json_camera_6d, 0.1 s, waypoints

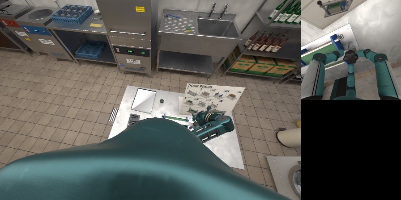R 337 174 729, 0 48 88, 45 78 -43, 41, tips 0 -29 153, 24 14 153, -25 14 153. Base. Camera 865, 0 -48 -88
{"arm": {"position": [0.337, 0.174, 0.729], "rotation": [0.895, -0.390, 0.215, 0.445, 0.784, -0.432], "gripper": 0.041, "thumb": [0.000, -0.029, 0.153], "index": [0.024, 0.014, 0.153], "middle": [-0.025, 0.014, 0.153]}, "base": [0.000, 0.000, 0.000]}

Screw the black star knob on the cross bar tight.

{"arm": {"position": [0.337, 0.173, 0.729], "rotation": [0.897, -0.386, 0.216, 0.442, 0.787, -0.431], "gripper": 0.031, "thumb": [0.000, -0.023, 0.153], "index": [0.019, 0.011, 0.153], "middle": [-0.020, 0.011, 0.153]}, "base": [0.000, 0.000, 0.001]}
